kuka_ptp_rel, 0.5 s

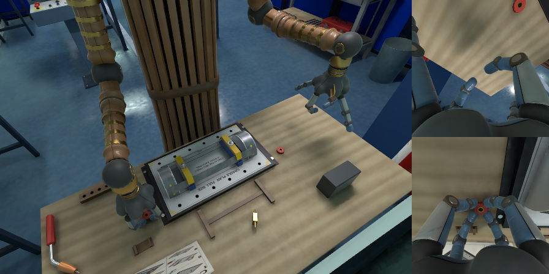R joints -57 -7 53 90 6 -86 -56, 503 -259 21, 0 0 -100, 51 86 0, 27, tips 0 -22 178, 24 0 178, 0 25 178, -23 0 178. L joints -31 -33 56 116 27 -96 85, 298 525 153, 0 0 -100, 20 -98 0, 31, tips 0 26 162, 146 0 157, 0 -25 163, -145 0 158. Torso joints 694. Base. Camera 885 -69 813, -65 11 -75, 23 97 -6

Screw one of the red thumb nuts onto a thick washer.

R: PTP_REL {A1 -3.58, A2 -2.52, A3 1.42, A4 7.58, A5 2.01, A6 -6.26, A7 -5.40}
R: GRIP(12.6)
R: SET_index({index_x -1.1, index_y -0.1, index_z -1.0})
R: SET_middle({middle_x 0.0, middle_y -0.6, middle_z -1.0})
R: SET_ring({ring_x 1.0, ring_y 0.0, ring_z -1.0})
L: GRIP(31.7)
